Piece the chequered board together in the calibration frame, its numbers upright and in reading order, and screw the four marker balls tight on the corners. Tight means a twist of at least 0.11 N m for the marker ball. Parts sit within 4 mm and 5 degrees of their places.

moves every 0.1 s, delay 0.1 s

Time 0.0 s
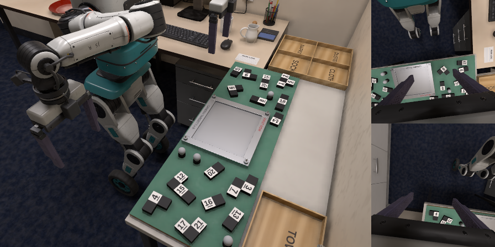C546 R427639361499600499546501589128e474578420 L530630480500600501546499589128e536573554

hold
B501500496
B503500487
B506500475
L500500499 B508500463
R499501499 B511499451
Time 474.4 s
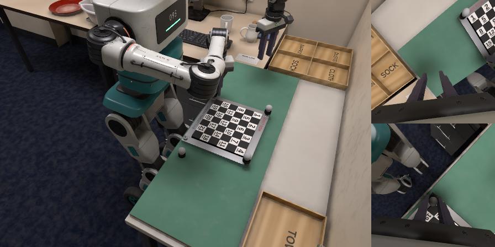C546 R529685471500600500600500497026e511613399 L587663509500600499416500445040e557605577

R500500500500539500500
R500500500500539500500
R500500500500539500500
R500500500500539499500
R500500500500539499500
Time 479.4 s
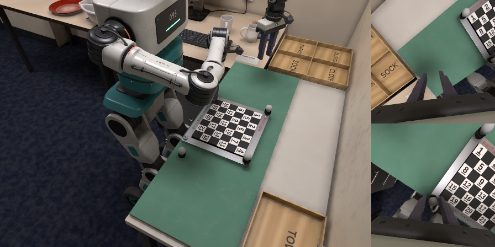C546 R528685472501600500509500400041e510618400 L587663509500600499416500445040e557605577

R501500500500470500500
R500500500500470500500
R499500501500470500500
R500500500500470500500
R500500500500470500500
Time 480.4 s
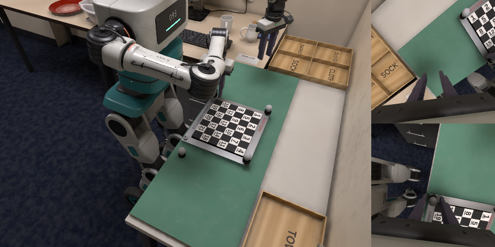C546 R529686471500600500593500464041e511613400 L587663509500600499416500445040e557605577

R500500500500470500500
R500500500500470500500
R500500500500476500500
R500500500500488500500
hold
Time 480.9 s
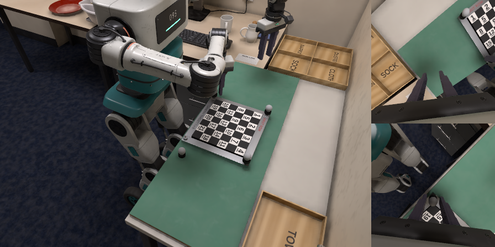C546 R529686471500600500599500517041e511611399 L587663509500600499416500445040e557605577

hold
R500500500500500500500
hold
hold
hold
R500500500500500500496
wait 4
R500500500500500500496
hold
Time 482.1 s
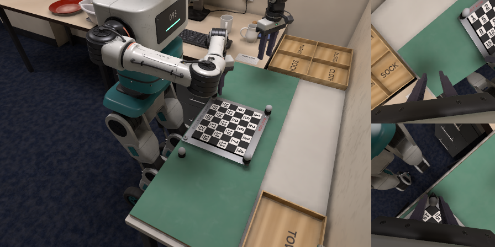C546 R529686471500600500598500520034e511611399 L587663509500600499416500445040e557605577

R500500500500500500496
hold
R500500500500500500496
hold
R500500500500500500496
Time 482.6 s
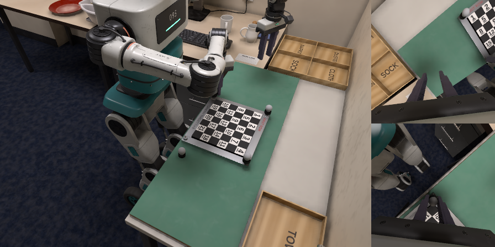C546 R529686471500600500598500520026e511611399 L587663509500600499416500445040e557605577

hold
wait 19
R500500500500508500500
R500500500500523500500
R500500500500535500500
R500500500500539500500
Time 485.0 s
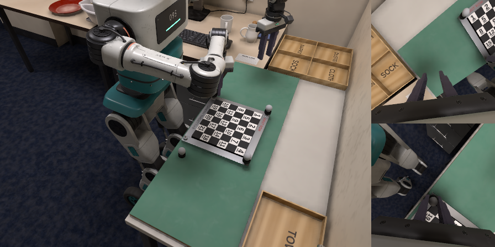C546 R529686471500600500600500497026e511611399 L587663509500600499416500445040e557605577

R500500500500539500500
R500500500500539500500
R500500500500539500500
R500500500500538500500
R500500500500538499500
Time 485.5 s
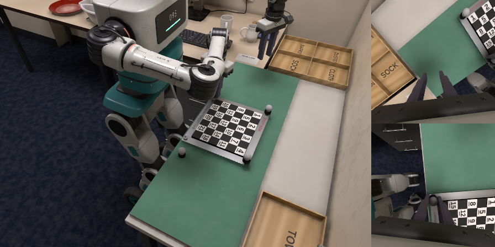C546 R528686471500600500566500425026e511615400 L587663509500600499416500445040e557605577

R501500500500539499500
R501500500500539500500
R501500500500539500500
R500500500500539500500
R500500500500539500500
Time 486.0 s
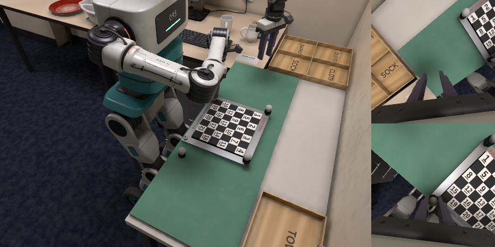C546 R528686472500600500497500400026e510618400 L586663509500600499416500445040e557605577

R500500500500539500500
R500500500500539500500
R500500500500539500500
R500500500500539500500
R500500500500539500500
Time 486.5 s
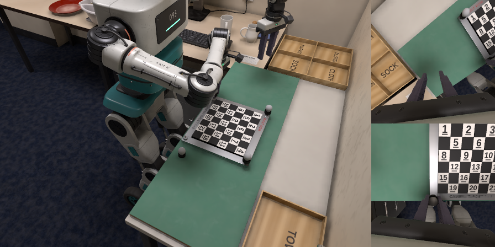C546 R529686473500600500430500429026e509622400 L587663509500600499416499445040e557605577

R500500500500539500500
R500500500500539500500
R500500500500531500500
R500500500500515500500
R500500500500504500500
